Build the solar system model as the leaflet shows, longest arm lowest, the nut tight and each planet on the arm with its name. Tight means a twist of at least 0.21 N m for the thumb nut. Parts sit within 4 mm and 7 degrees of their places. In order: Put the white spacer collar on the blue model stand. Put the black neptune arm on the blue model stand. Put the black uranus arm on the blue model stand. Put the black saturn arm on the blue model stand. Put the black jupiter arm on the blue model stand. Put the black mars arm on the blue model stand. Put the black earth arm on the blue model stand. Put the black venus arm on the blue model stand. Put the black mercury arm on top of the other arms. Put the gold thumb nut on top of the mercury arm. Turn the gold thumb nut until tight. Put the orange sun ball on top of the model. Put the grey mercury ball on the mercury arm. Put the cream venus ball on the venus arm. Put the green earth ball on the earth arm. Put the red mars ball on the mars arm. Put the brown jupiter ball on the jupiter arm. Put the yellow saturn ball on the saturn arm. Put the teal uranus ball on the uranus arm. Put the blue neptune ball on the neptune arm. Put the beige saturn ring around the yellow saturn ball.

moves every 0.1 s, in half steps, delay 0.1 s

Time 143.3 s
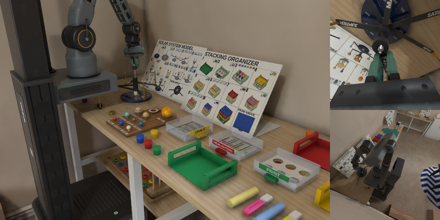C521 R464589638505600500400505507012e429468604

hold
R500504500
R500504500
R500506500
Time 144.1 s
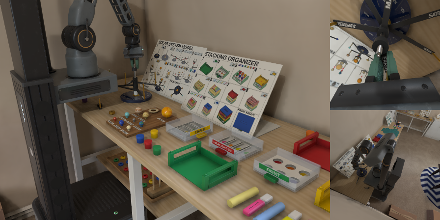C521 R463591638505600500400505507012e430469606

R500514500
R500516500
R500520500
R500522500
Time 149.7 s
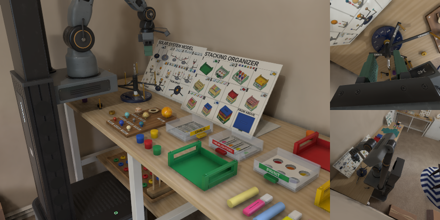C521 R482571630500600500516500401036e428466595

hold
R502500499500498500500
hold
hold
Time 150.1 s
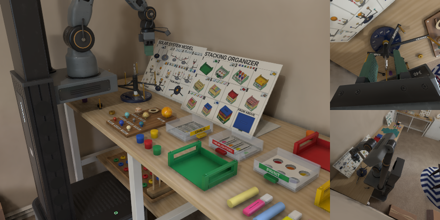C521 R483571630500600500520500402036e428466595

hold
B498500505
B493500515
B487500527
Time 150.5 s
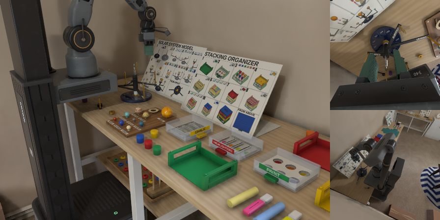C521 R480571631500600500522500402036e427466595

R496500499 B482499538
R498500501 B477499548
B473499556
R498498501500498500500 B468498564
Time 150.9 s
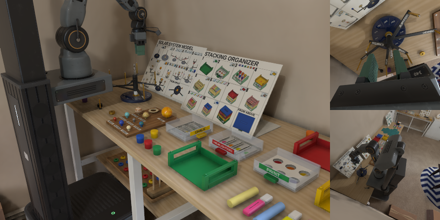C521 R463571636500600500535500406036e417466593

B465498571
B463497576
B461497579
B460497582
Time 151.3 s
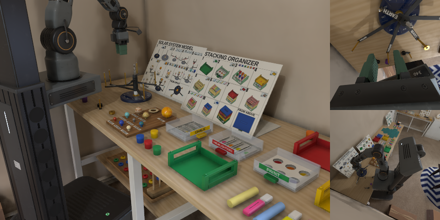C521 R436571639500600500556500417036e401466587

B459497582
B459497582
B460497581
B462497577
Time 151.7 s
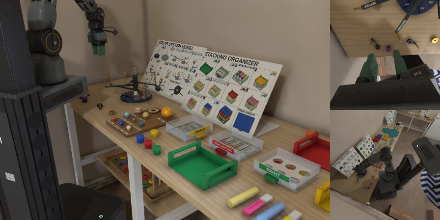C521 R407571635500600500574500433036e385466576

B465497572
B467498565
B471498557
R503502501 B475498549
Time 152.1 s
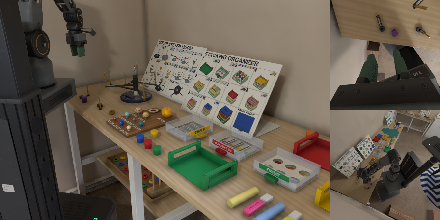C521 R387571628500600500584500446036e374466564

B480499541
B485499529
B490499519
R503500501
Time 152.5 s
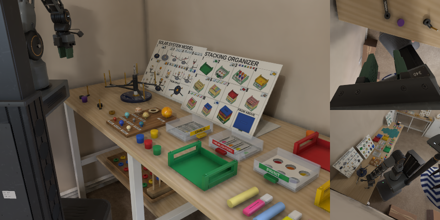C521 R377571623500600500589500455036e370466558

hold
R503500501500502500500
R500500500
hold
